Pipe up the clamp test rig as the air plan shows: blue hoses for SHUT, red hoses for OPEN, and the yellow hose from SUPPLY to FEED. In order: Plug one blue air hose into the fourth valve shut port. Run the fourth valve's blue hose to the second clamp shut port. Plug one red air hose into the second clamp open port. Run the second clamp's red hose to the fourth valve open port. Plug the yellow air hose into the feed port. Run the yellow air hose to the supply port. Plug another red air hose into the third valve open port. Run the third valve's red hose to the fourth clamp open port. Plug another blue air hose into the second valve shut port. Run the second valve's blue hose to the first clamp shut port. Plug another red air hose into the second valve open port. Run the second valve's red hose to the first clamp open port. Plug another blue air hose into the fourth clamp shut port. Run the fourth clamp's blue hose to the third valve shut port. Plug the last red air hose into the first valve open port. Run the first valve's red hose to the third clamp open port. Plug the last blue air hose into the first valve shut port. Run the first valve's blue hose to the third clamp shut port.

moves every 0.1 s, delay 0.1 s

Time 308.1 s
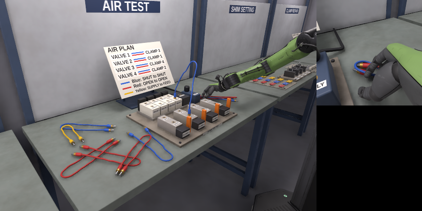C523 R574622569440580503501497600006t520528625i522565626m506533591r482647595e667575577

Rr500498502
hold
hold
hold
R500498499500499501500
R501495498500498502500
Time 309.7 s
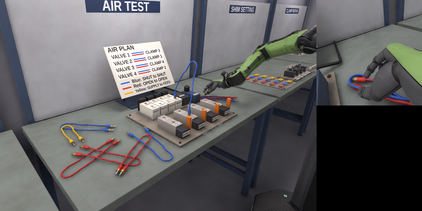C523 R578615576431572504500494600006t520528625i522565626m506533591r483645597e665554587

R506501509501503500500
R506501510502505500500
R505502510502505499500
R504502508501504499500
R503500506501503500500
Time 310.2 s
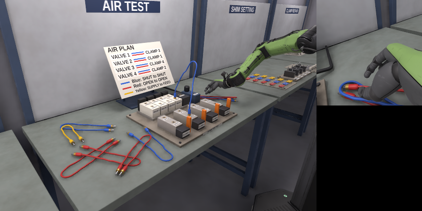C523 R581616581432572511507492599006t520528625i522565626m506533591r483645597e664551588

R503500505501503500500
R503500504
R502500503500502500500
hold
hold
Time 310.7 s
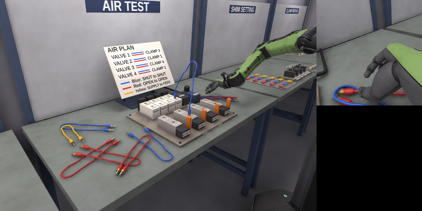C523 R582616584432572515512490599006t520528625i522565626m506533591r483645597e665552588

hold
hold
hold
hold
hold
Rt500503500i500497500
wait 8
R501497500e501498500
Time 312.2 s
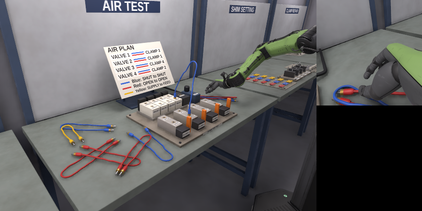C523 R582616584432572515512490599002t520531625i521562626m506533591r483645597e665552588

R501491500e501492500
R500483500e500484500
R500476500e499477500
R500472500e497474501
R500472501e497474501
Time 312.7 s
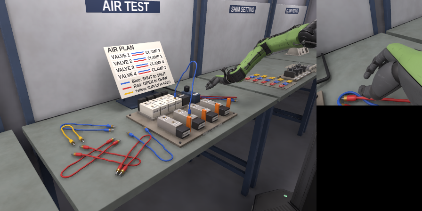C523 R582608584432572515512490599002t520531625i521562626m506533591r483645597e665546588

R501475501e499476500
R501481500499500499500e502481499
R500489500
hold
hold
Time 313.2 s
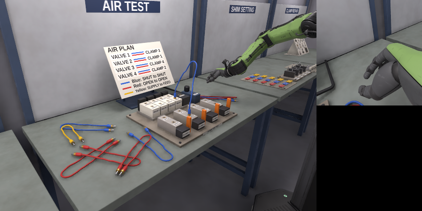C523 R582598584432572516512490599002t520531625i521562626m506533591r483645597e665534588

hold
hold
hold
R499501500499499500500
R498503499498498499500
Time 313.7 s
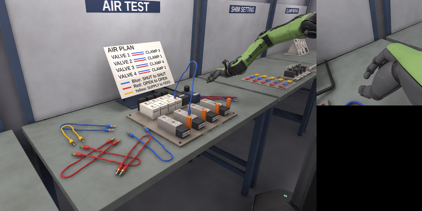C523 R582599584432572515512490599002t520531625i521562626m506533591r483645597e665535588

R497505499498496499500
R496507498497495499500
R495510497497494499500
R494512497497494499500
R494514498497492498500
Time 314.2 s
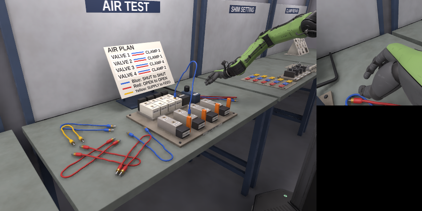C523 R580603583433574506503495600002t520531625i521562626m506533591r483645597e666534588

R495516500497491497500
R499517506499493496500
R503517511502496495500
R504516512503498494500
R503514511503500495500
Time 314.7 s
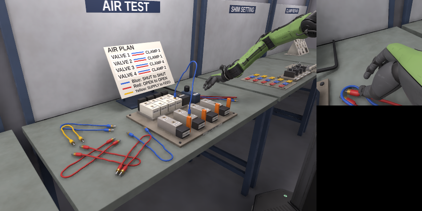C523 R579612585439579497491497600002t520531625i521562626m506533591r483645597e668537587

R501512506502501497500
R498510501500501498500
R496509497
R495507495499500499500
R495506494
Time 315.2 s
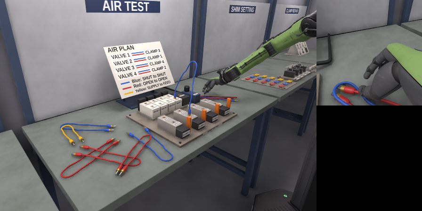C523 R578618587443582499492496600002t520531625i521562626m506533591r483645597e671547583

R495505494500500499500
R497504495500500499500
R498503497
R499501498
hold
